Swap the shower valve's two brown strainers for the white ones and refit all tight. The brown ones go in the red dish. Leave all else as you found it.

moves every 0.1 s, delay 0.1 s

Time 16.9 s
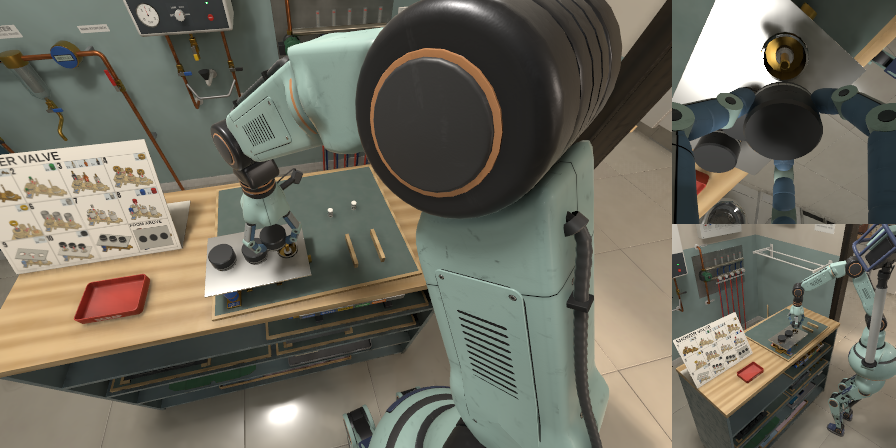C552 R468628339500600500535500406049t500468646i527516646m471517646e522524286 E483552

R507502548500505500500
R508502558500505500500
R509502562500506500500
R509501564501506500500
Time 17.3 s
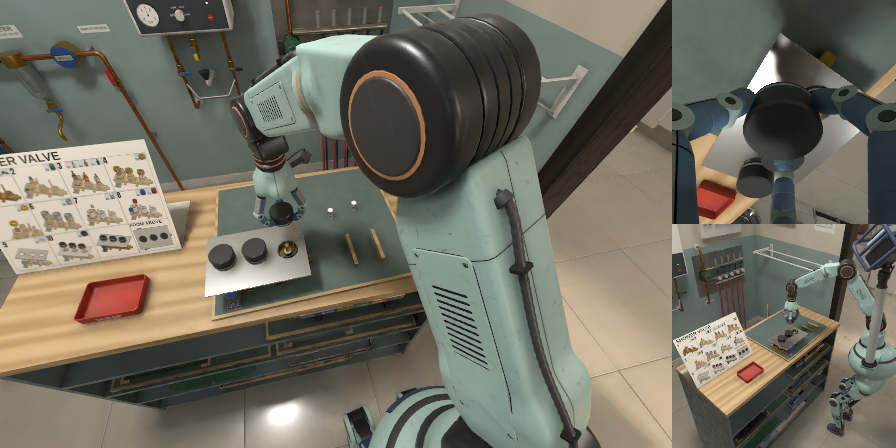C552 R471629359500600499529499404049t500468646i527516646m471517646e519532297 E483552

R508503563501506500500
R508510561501506500500
R507520553501505500500
R505539532
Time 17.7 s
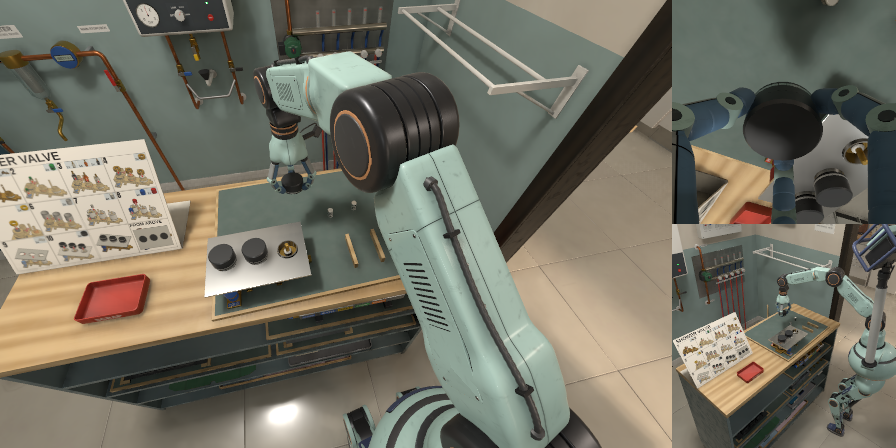C552 R474630386500600499520499402049t500468646i527516646m471517646e516549313 E483552

R502555512
R500557501
R500551499
R500540499
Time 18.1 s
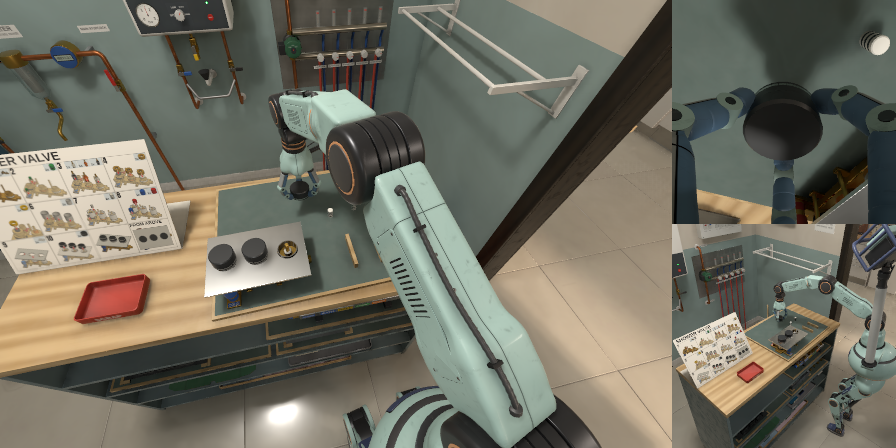C552 R476651395500600499518499402049t500468646i527516646m471517646e515563322 E483552

R500527500
R500513499
R500505499
hold
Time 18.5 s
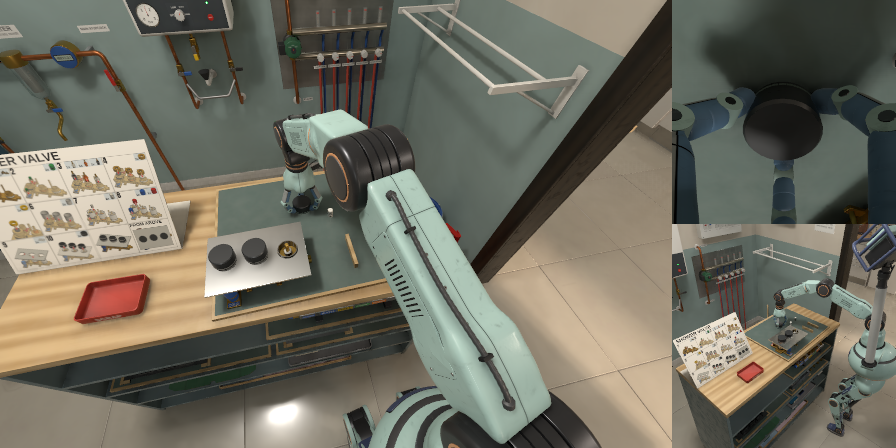C552 R476663395500600500518500402049t500468646i527516646m471517646e514568324 E483552

hold
Rt500519493i476486489m525486489
Rt500507498i491495497m509495497
Rt500499500i501500500m499500500
Rt500497500i503501500m497501500
Rt500495500i504502500m496502500
Rt500489500i511507500m491506500
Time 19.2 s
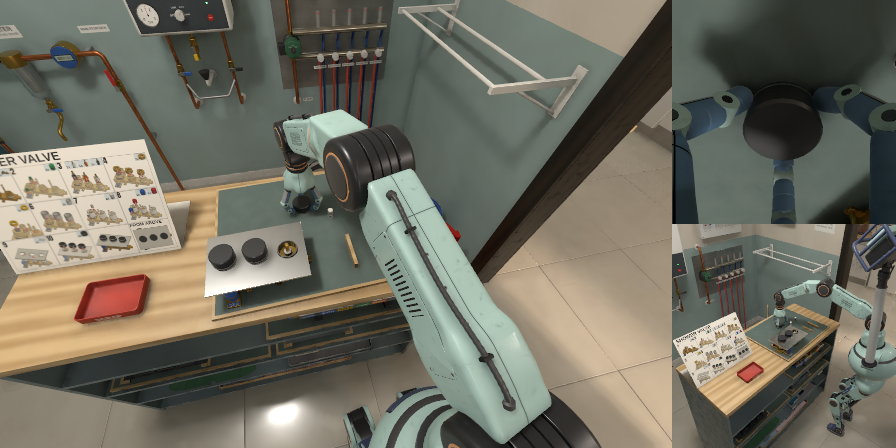C552 R476663395500600500518500402055t500464646i529517646m468518646e513568324 E483552

Ri512507500
Rt500494500i512507500
Ri509505500
Ri506503500
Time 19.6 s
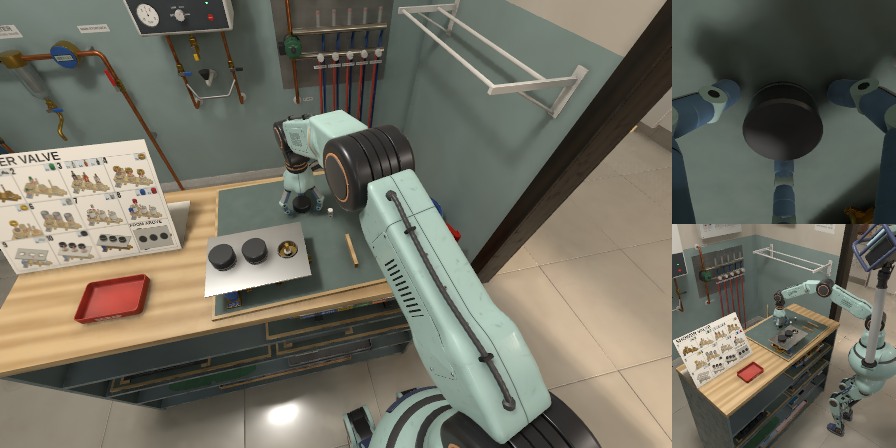C552 R476663395500600500518500402076t500455646i541524646m461523646e513568324 E483552

R500498500
R500489500m499501501
R500477501i497498501m500500501
R500461501i495497500m501499500
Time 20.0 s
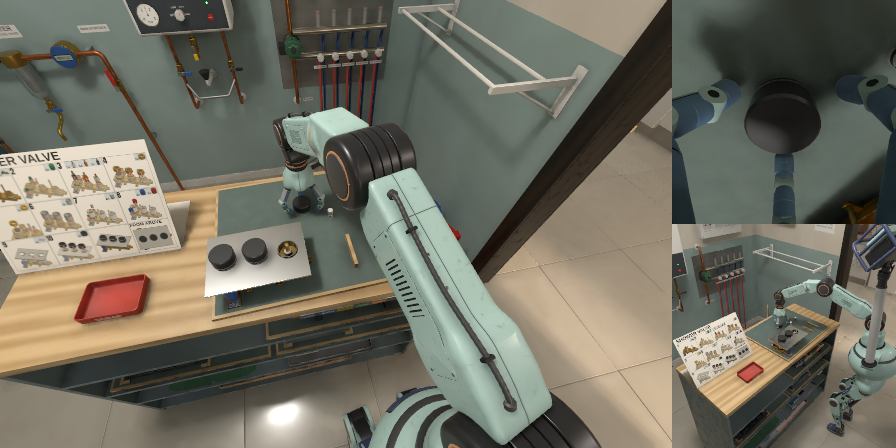C552 R476660394500600500518500402079t500455646i544526646m459524647e514567323 E483552

R499449500
R498442497i497498500
R496440491t500498500i501500500m499501500
R489459471500498499500i501501500
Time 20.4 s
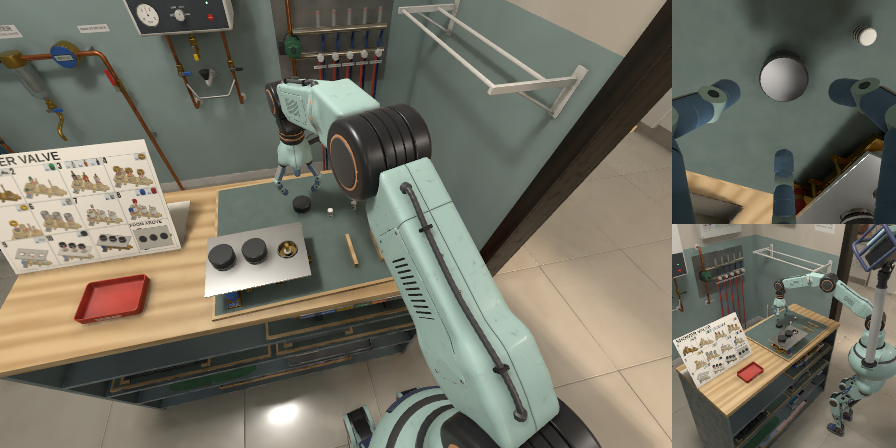C552 R475638394500600500518500402075t500455646i540523646m461523646e515559320 E483552

R480479450500495499500i501501500
R475492439499494500500
R475498437499494500500
R476500438499494500500
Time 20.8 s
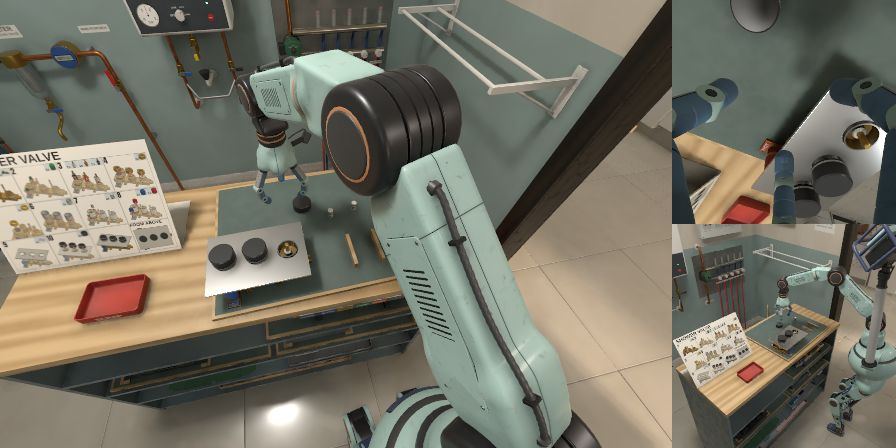C552 R467629373500600501524501403078t500453646i541523646m460524647e515543307 E483552

R476500439499494500500
R478500443499494500500
R480500450499495500500
R485502464499497500500
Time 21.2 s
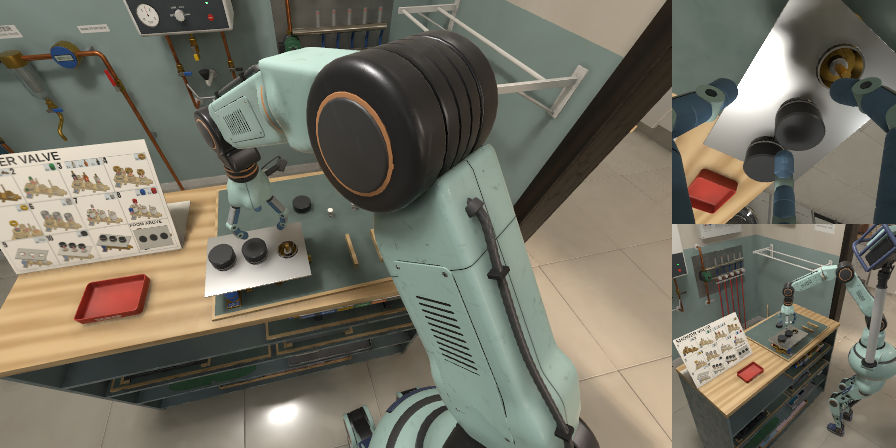C552 R457629347500600501533501406078t500453646i541524646m460524647e514532293 E483552

R491505477499498500500
R496504489
R499502497
hold
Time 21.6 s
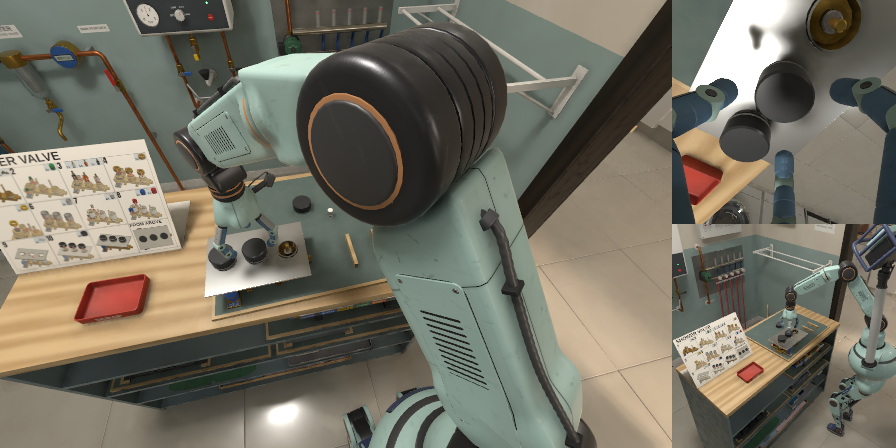C552 R454631338500600500535500406078t500453646i541524646m460524647e513530288 E483552

hold
R500506500
R501513500
R501519501
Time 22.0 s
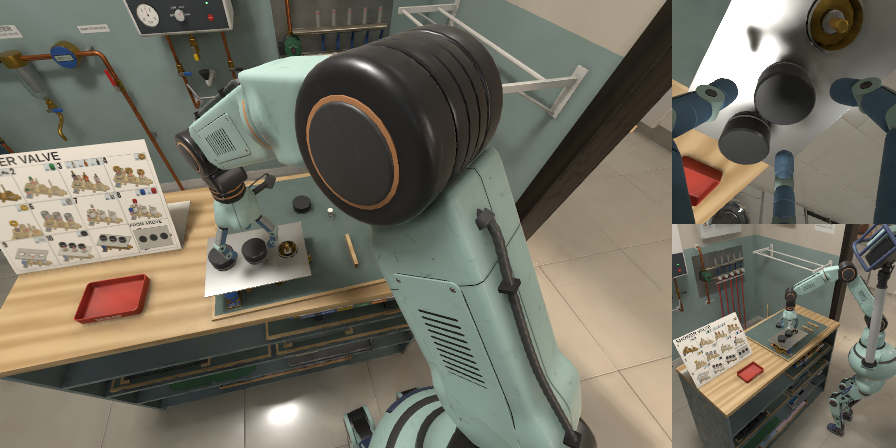C552 R454633338500600500535500406078t500453646i541524646m460524647e512530289 E483552

R501521501
R501520500
R500515500
R500508500
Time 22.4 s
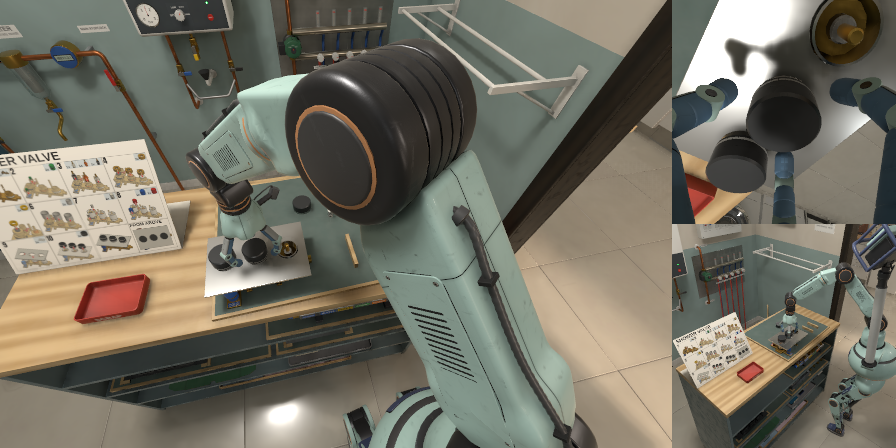C552 R454641338500600500535499406078t500453646i541524646m460524647e510533291 E483552

hold
R500500500
Rt500505500i496497500m504497500
hold
Ri496497500m504497500
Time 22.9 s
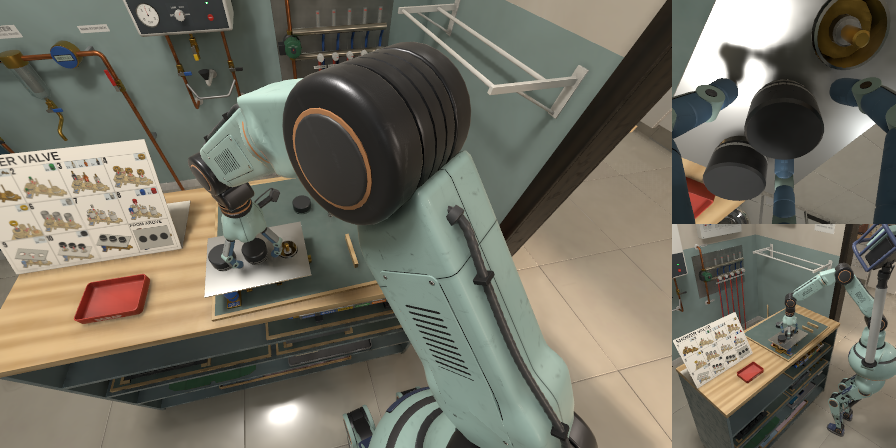C552 R454642339500600500535500406076t500454646i540523646m460523647e510533292 E483552

Rt500504500i496498500m504498500
Rt500504500i496498500m504498500
Rt500504500i496498500m504498500
Rt500504500i496498500m504497500
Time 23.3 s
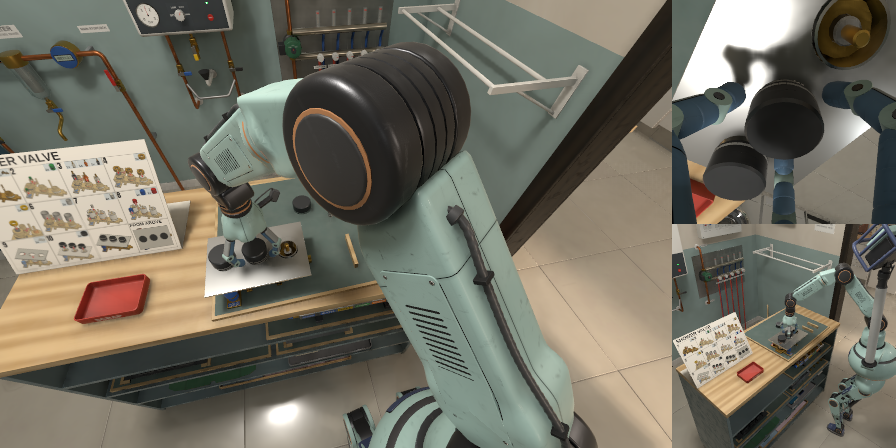C552 R454642339500600500535500406065t500460646i535520646m465520647e510533292 E483552

Rt500504500i496498500m504497500
Rt500504500i496498500m504497500
Rt500504500i496498500m501500500
Rt500504501i496498500
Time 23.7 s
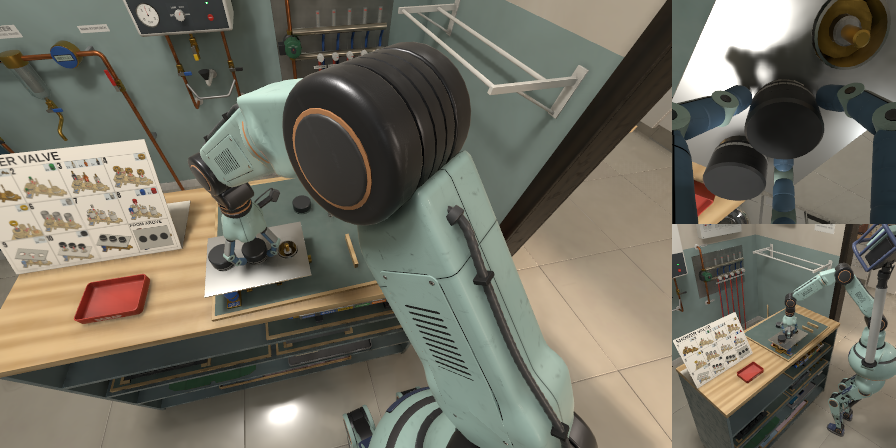C552 R454642339500600500535500406054t500465646i530517647m469518647e510533292 E483552

Rt500503499i495497498m506497498
Rt500513496i483490493m520489493
Rt500522491i472484486m531482485
Rt500525489i469482483m533481482
Rt500524490m532481483
hold
hold
Ri469483484m531481483
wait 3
R500494501
R500490501
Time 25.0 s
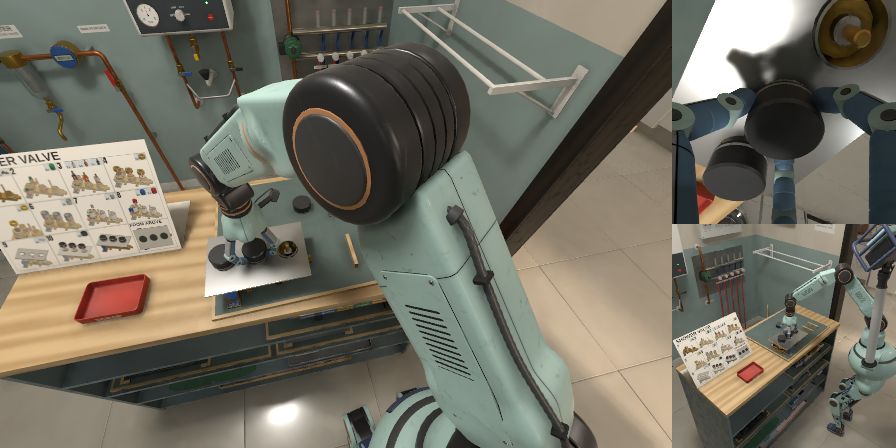C552 R454642339500600500535500407049t500468646i528516646m471517646e510533292 E483552

R501486500
R500485499
R496480495
R492475491
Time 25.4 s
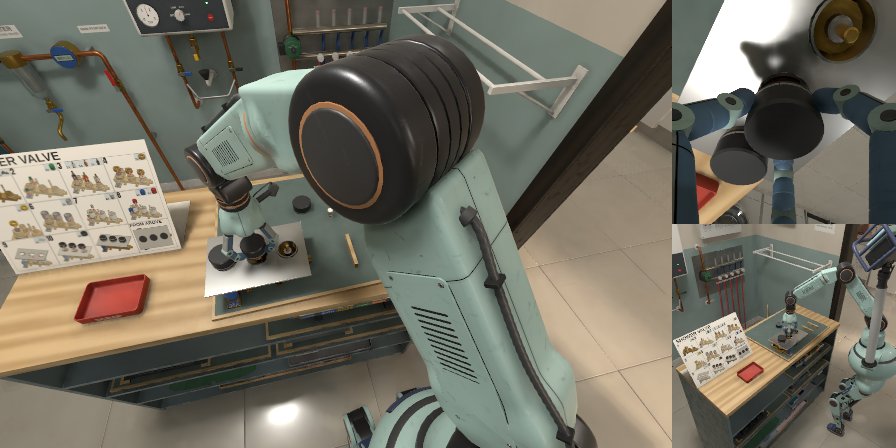C552 R454637339500600500535500406049t500468646i528516646m471516646e511532290 E483552

R490478488
R490486487
R493494491
hold
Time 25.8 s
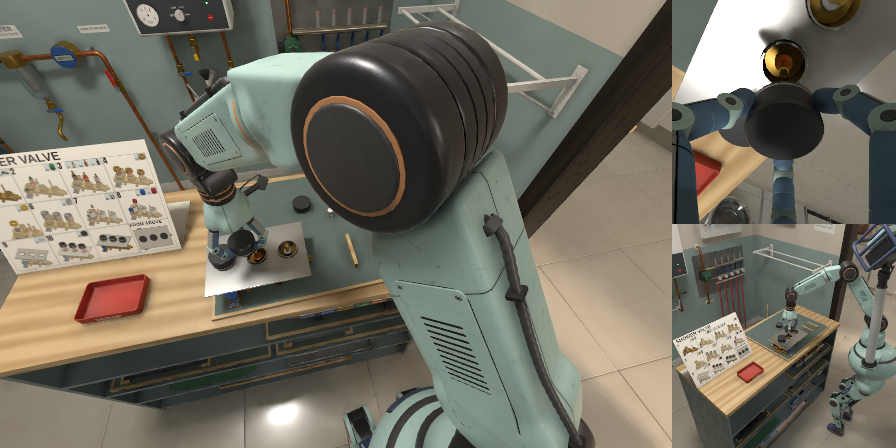C552 R450629334500600500535500406049t500468646i528516646m471516646e512529286 E483552

hold
hold
hold
hold
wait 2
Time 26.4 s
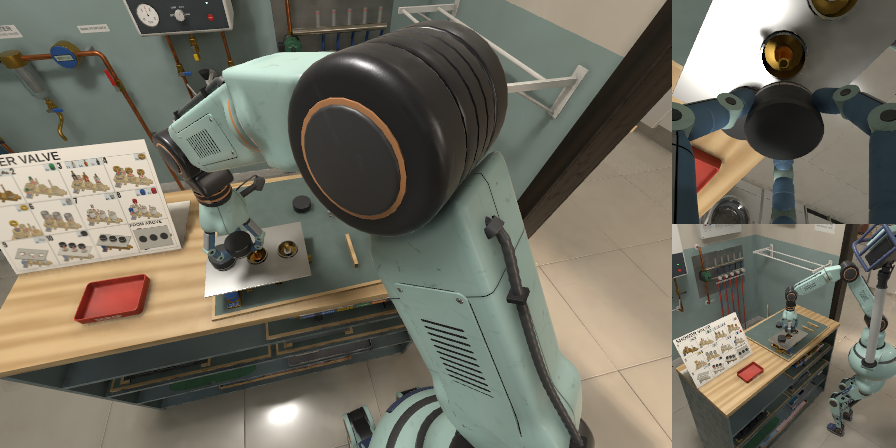C552 R450628333500600500535500406049t500468646i528516646m471516646e512529286 E483552

R502501509500501500500
R504501520500502500500
R506501534500503500500
R508501544500504500500
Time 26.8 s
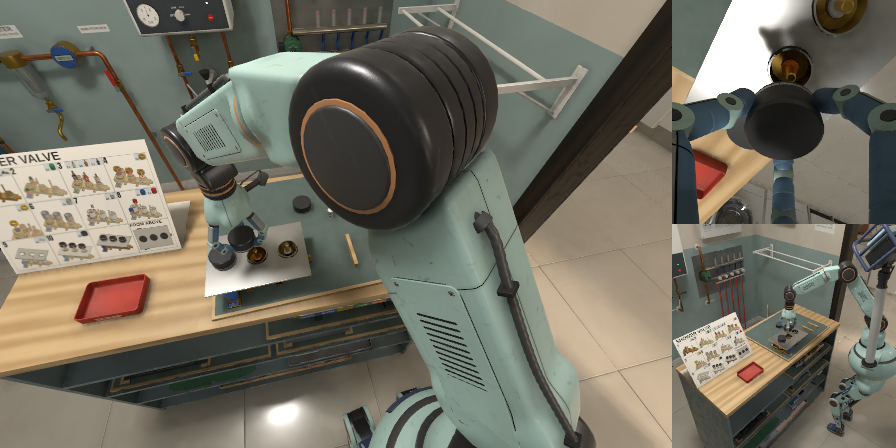C552 R451628339500600500533500406049t500468646i528516646m471516646e512530288 E483552

R510501554501505500500
R511501558501506500500
R512501559500506500500
R512504559500506500500
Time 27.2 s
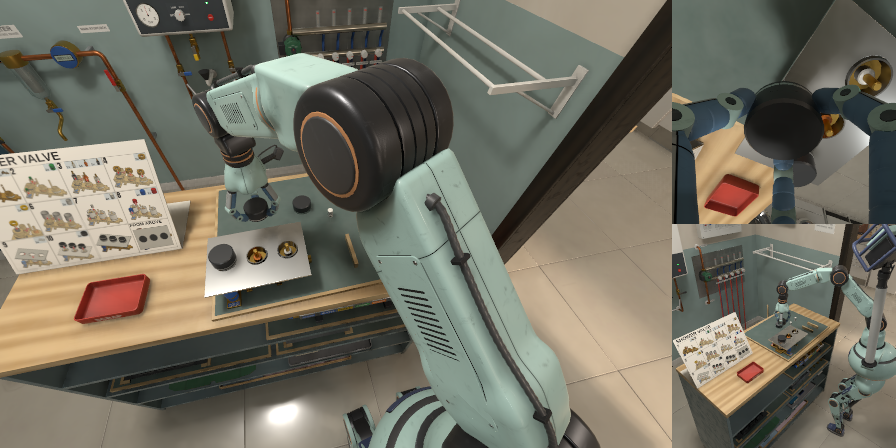C552 R455629362500600499526499403049t500468646i528516646m471516646e510539299 E483552

R510514554501505500500
R508527544501504500500
R505542525
R502555509
